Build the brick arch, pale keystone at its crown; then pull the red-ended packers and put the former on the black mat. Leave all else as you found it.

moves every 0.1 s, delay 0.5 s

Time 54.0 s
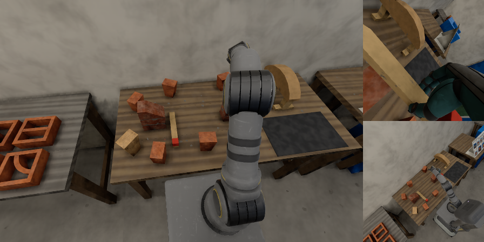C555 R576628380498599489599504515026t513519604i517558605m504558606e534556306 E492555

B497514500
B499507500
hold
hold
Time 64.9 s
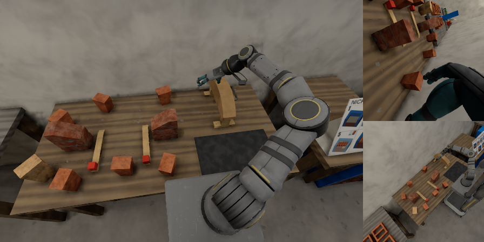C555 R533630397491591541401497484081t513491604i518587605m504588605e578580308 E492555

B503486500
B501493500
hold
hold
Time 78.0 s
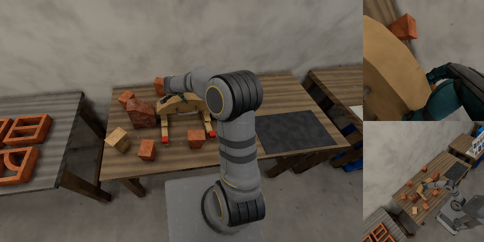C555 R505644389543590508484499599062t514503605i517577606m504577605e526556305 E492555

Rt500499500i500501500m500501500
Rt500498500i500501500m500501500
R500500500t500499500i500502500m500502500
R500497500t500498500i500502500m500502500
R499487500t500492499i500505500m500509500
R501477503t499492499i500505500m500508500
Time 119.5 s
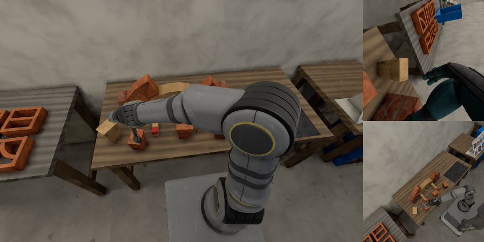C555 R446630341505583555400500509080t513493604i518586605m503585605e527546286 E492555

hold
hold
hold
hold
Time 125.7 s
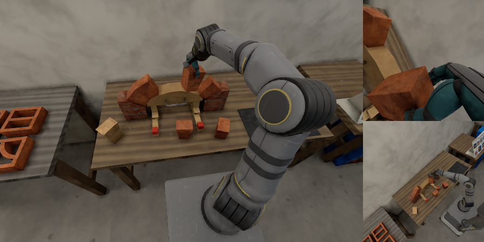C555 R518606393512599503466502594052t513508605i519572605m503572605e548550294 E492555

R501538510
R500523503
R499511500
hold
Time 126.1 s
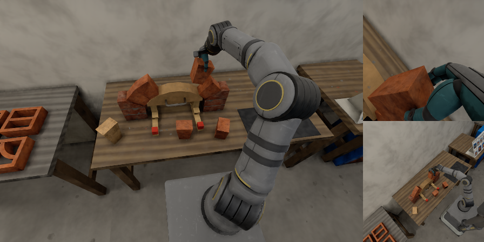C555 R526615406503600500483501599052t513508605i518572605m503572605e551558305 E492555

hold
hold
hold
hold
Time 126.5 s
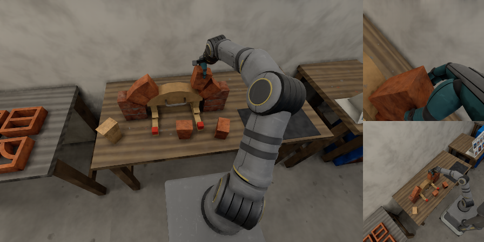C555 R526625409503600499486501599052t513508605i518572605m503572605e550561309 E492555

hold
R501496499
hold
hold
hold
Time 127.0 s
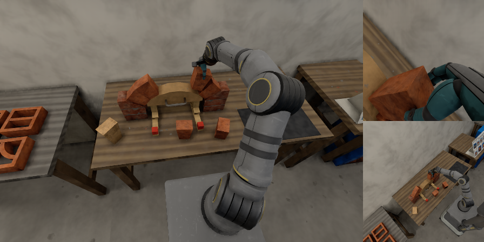C555 R526626409503600500486501599052t513508605i518572605m503572605e550561310 E492555

R501499499500500506500
R503501499500500511500
R505504498500500515500
R506505498500500517500
R506508499500500514500
R505511500500500510500
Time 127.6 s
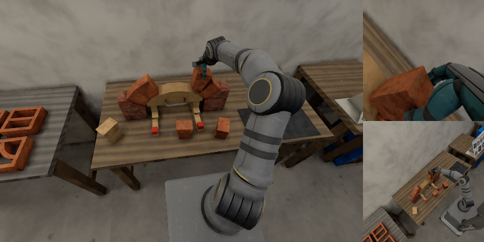C555 R526625409503600500486501599052t513508605i518572605m503572605e551561309 E492555

R504512500
R503510500
R502506499
hold
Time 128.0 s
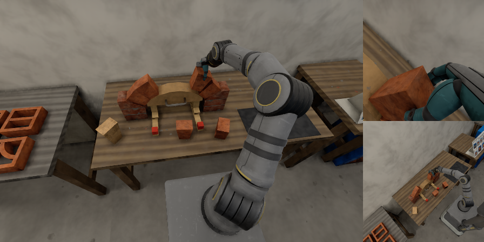C555 R527627409487599499485499599052t513508605i518572605m503572605e557563309 E492555

hold
hold
Rt504535491m501487498
Re490495500
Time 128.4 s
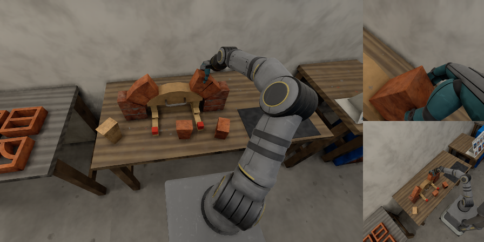C555 R528632409481598499486498599052t512508605i518572605m503572605e560566310 E492555

Re482491500
Re476489500
Re475489500
Re475491501
Re475493501
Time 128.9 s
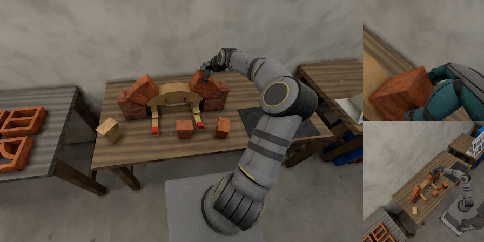C555 R528632409481598499486498599052t513508605i519572605m503573605e559565310 E492555

Re475494501
R500501499t502520497i499486499m500493499e478496501
Rt500502500i500499500m500499500
Rt500499500i500501500m500501500
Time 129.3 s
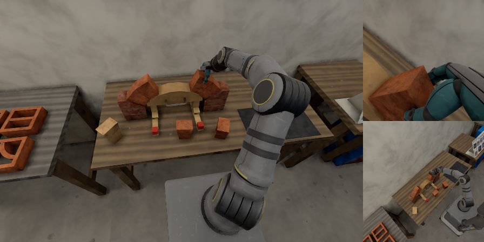C555 R528632409481598499486498599052t513508605i519572605m504573605e552562310 E492555

Rt500499500i500501500m500501500
Rt500498500i500501500m500502500
Rt500498500i500502500m500502500
R501492499t500491499i500507500m500508500
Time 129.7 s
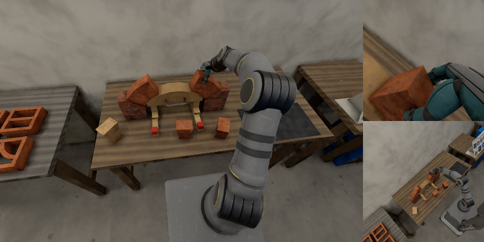C555 R528632409481598499486498599053t513507605i518573605m503573605e545560310 E492555

R502479499500500499500t500488499i500514499m500512500
R503463494500500498500t500489500i499509500m500512500
R503450485500501495500t500494500i499504500m500506500
R505447473502500493500i499498500m501500500
R510452461504497492500i500498500m500497500
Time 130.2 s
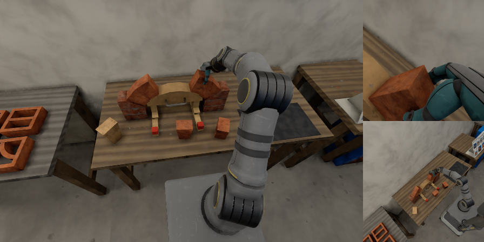C555 R528632409481598499486498599058t513505605i518576605m503576605e544560310 E492555

R519471455508492494500
R529500455511487499500
R536527459512486500500
R539544464511489497500
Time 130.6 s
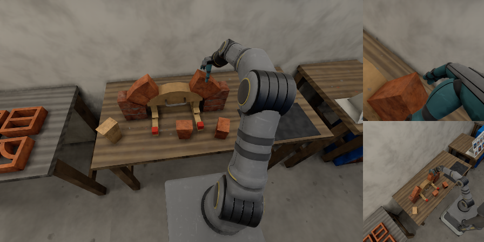C555 R529623407483598499486498599081t513493604i518587605m503588605e543557306 E492555

R539551467508496490500
R537552469504503481500
R534550471501509475500
R529545474498512472500
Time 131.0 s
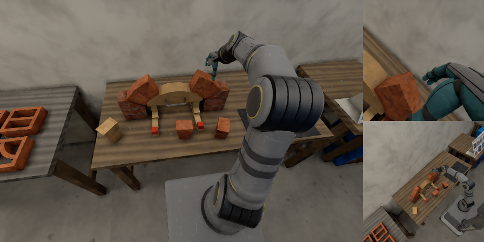C555 R535613393488599508476490597080t513493604i518585605m503585605e543547289 E492555

R524539478496514472500
R521535481496515472500e480501511
R519532483496516472500
R516527485496515475500
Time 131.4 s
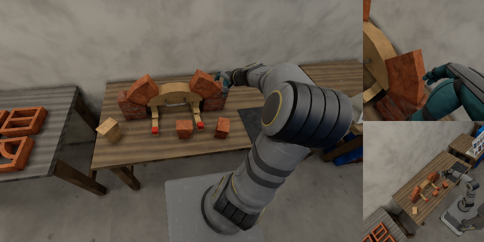C555 R548629383500599516471484594080t513493604i518585605m503585605e545546285 E492555

R514521488497512479500
R509513493498508486500
R504507497
hold
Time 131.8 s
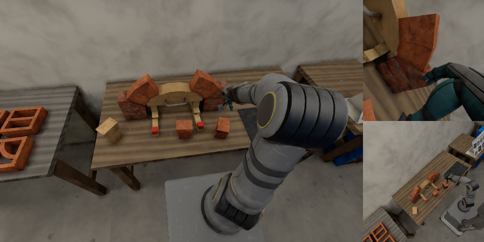C555 R557642375531594511483494598080t513493604i518585605m503585605e541547287 E492555

hold
hold
hold
hold
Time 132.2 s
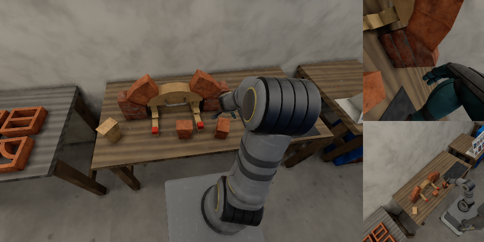C555 R562648371552585503495500600080t513493604i518585605m503585605e539548292 E492555

hold
R501501502
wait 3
R500500500
hold
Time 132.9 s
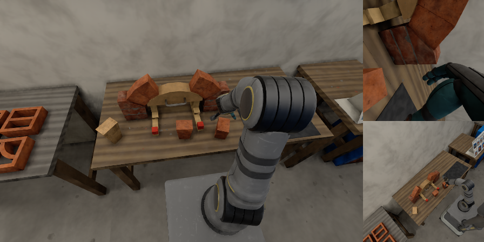C555 R562648371553585502496500600080t513493604i518585605m503585605e538548292 E492555

hold
B500506500
B500517500
B500530500
B499542500
B499552500
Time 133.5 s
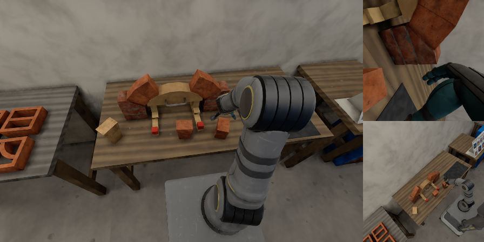C555 R562649371553585502496500600080t513493604i518585605m503585605e538548293 E492555

B499559500
B500562499
B500563499
B499561500
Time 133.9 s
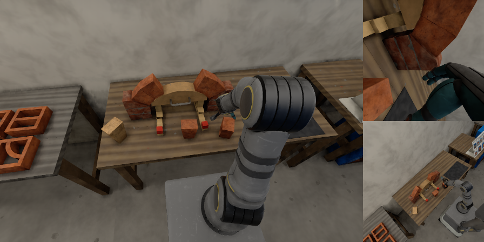C555 R562649371553585502496500600080t513493604i518585605m503585605e538549293 E492555

B499556500
B500549500
B500539500
B500526500
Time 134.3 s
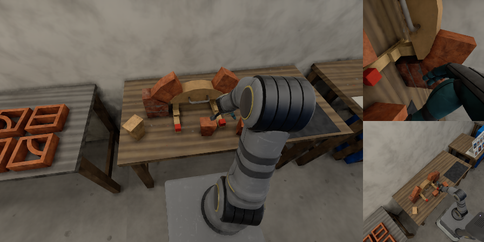C555 R562649371553585502496500600080t513493604i518585605m503585605e539548293 E492555

B500513500
hold
hold
hold
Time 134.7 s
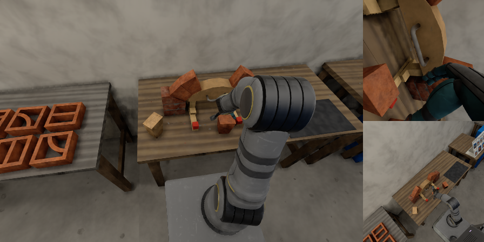C555 R562649371553585502496500600080t513493604i518585605m503585605e539548293 E492555

hold
R500509500
R500516499
R500516499
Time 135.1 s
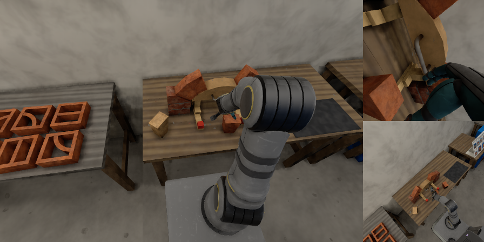C555 R562649371553585502496500600080t513493604i518585605m503585605e538548293 E492555

hold
hold
hold
hold
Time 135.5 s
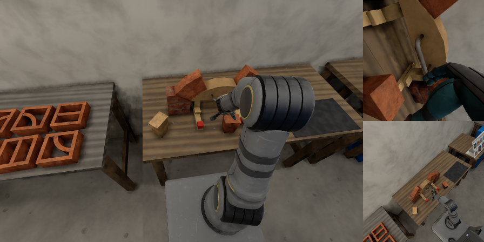C555 R562651371553585502496500600080t513493604i518585605m503585605e539549294 E492555

R503512501
R506524501
R509534501
R510538501
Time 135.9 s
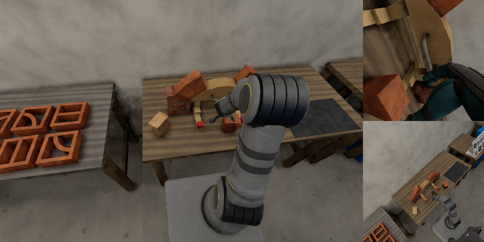C555 R562653371553585502496500600080t513493604i518585605m503585605e539550296 E492555

R509536501
R507532501
R504522500
hold
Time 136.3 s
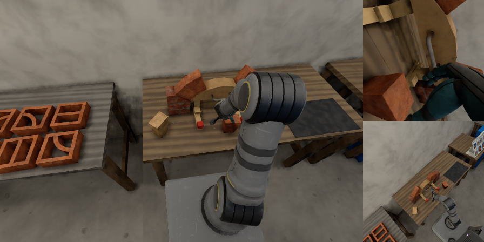C555 R563658371553585502496500600080t513493604i518585605m503585605e540551299 E492555

R501504500500499500500
R501501500
hold
hold
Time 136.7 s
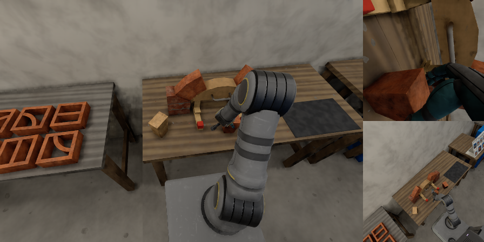C555 R566670371553585502496500600080t513493604i518585605m503585605e544559309 E492555

hold
Rt500507500i500493500m500494500
Rt500513500i500487500m500489500
Rt500513500i500487500m500488500
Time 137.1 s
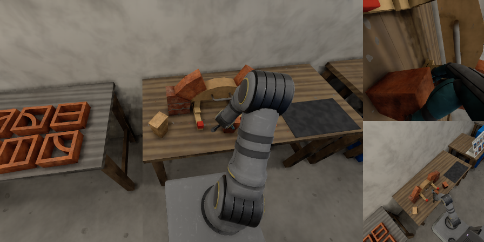C555 R566671371553585503495500600080t513493604i518585605m503585605e544559310 E492555

Rt500512500i500487500m500488500
Rt500513500i500487500m500488500
Rt500503500i500499500m500497500
Rt500516499i500492500m500498499
Rt502529495i499484498m500494498
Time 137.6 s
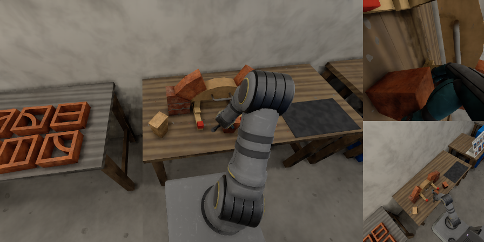C555 R566671371553585503495500600063t513502604i518576605m503578605e544559310 E492555

Rt503538491i499476496m500489498
Rt503536491
Ri500475496m500487498
hold
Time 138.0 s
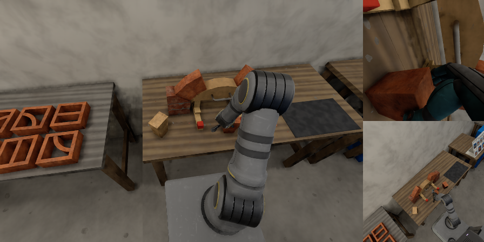C555 R566671371553585503495500600054t513505604i518572605m503572606e544559309 E492555

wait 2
R500486501
R500470501
R501451501500500501500
R500436499500499503500
R500430499500499504500
R500428500500499505500
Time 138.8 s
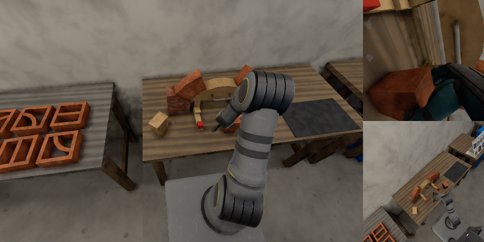C555 R566671371553585503495500600052t513507604i518572605m503572605e544559309 E492555

R499431504502497506500
R499434507505496506500t500536491m501488498
R499443510507495506500
R500457511508495504500
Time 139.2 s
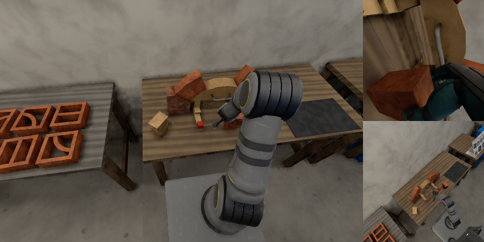C555 R566659371552585502495501600052t515507605i519572605m503572605e541553300 E492555

R500470512509494504500
R501478512509494503500
R501481512509495503500
R501482512509495503500
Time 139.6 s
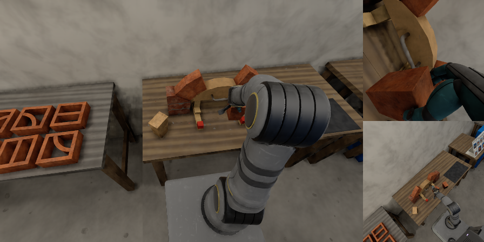C555 R566637372547588504493499600052t515507605i519572605m503572605e538545284 E492555

R500483518512493505500e497501504
R501482529518490506500e495503515
R502479543520489507500e493506529
R504475556515491507500e494511540
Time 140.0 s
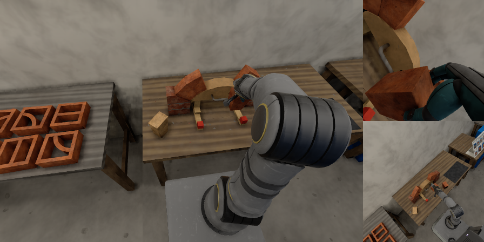C555 R566625376542589517486488598052t514507605i519572605m504572605e538544278 E492555

R503477556505495507500e498513542
R501483547495498505500e500514537
R500486537489502503500e497514532
R502487530487504502500e492515531
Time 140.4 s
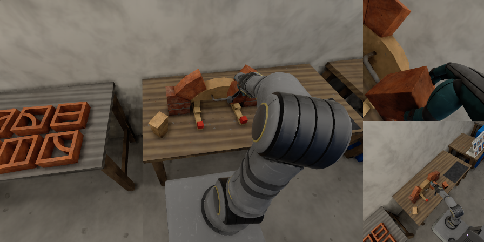C555 R566621383534588532479474594052t513507605i519571605m504572605e537545282 E492555

R503488527486506501500
R505492532481507500500
R505498536477508500500t504536491
R505509530480507499500
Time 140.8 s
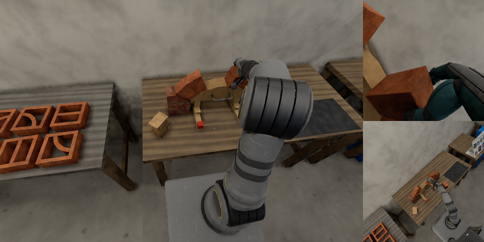C555 R566615401526589538475468591052t513507605i519571605m504572605e536549294 E492555

R505518519487505499500
R504515508
hold
hold
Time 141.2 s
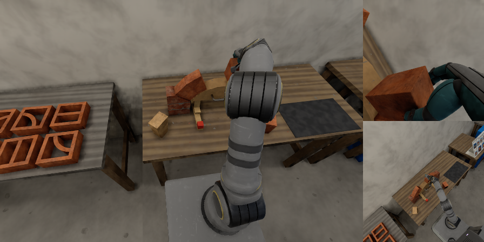C555 R567612410526594520480485597052t512507605i519571605m504572605e531558308 E492555

R500498500
hold
hold
hold
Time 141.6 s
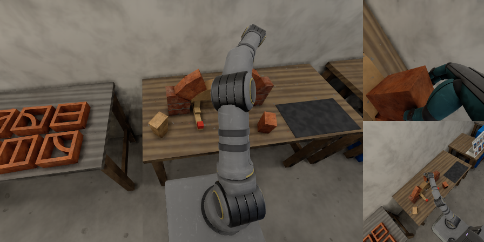C555 R568618416528596504485501599052t514507605i519571605m504572605e531567317 E492555

hold
R500496498
hold
hold
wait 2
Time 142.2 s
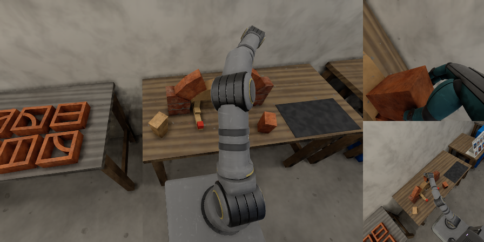C555 R569618416528596504485500599052t514507605i519571605m504572605e531567317 E492555

R502500499500500504500
R504503499500500507500
R506507499499500509500
R507509499500499509500
R507510500
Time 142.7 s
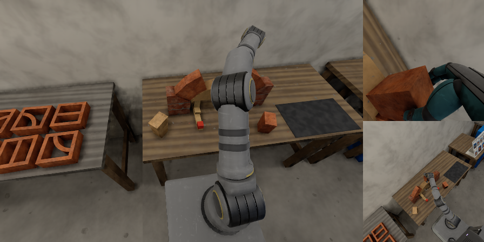C555 R569618416528596504485500599052t514507605i519571605m504572605e531567317 E492555

R506510500500500503500
R505508500
R504506500
R503503499500500501500
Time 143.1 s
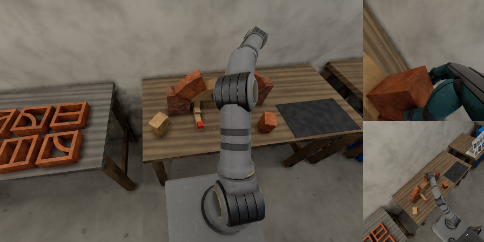C555 R570620416521598503485500599052t514507605i519571606m504572605e535568318 E492555

hold
hold
hold
R500502499t501528495i498481498m500491499
